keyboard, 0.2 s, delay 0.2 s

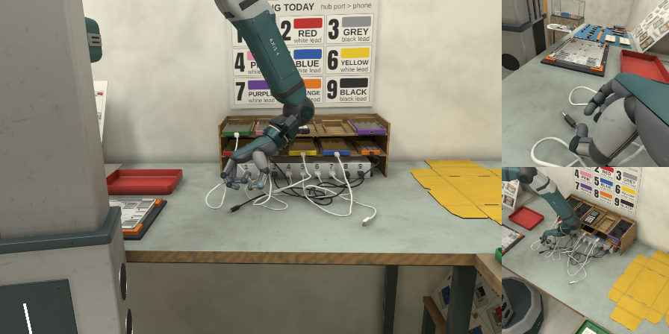R -25 322 884, -10 84 -54, -98 0 18, 8, tips 17 31 106, 18 64 108, 6 43 74. Base. Camera 1178, -1 29 96, 100 3 0

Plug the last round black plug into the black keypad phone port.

> a5 f11 s10 e1
